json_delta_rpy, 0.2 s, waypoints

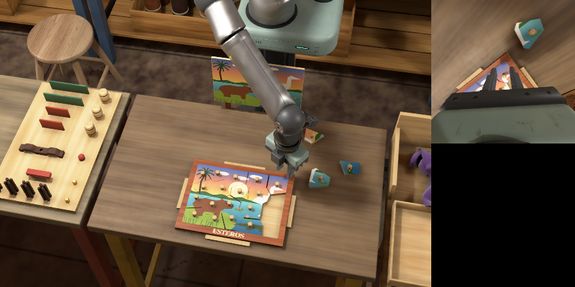R 587 135 63, 0 0 -100, 55 84 0, 28. Base. Camera 1502 222 1480, -55 -17 -81, -22 97 -5

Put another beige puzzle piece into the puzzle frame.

{"arm": {"position": {"x": -13.3, "y": 10.1, "z": 0.0}, "rotation": {"roll": 0.0, "pitch": 0.0, "yaw": -8.5}}, "base": {"forward": 0.0, "left": 0.2, "turn_left": 0.0}}
